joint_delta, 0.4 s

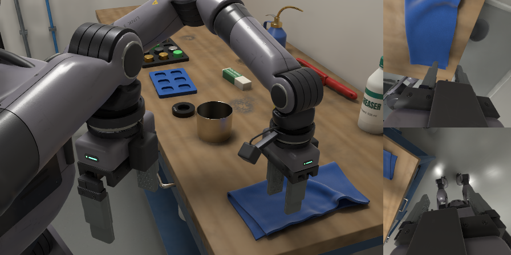R joints 114 3 -80 89 -66 101 -90, 339 34 1087, 0 0 -100, 0 -100 0, 94. L joints -52 143 44 89 121 -72 85, 491 277 965, 1 1 -100, 77 -64 0, 44. Torso joints 330. Camera 604 -294 1464, -38 75 -53, 90 44 -2

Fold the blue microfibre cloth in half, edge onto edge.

L480484484537470562520500
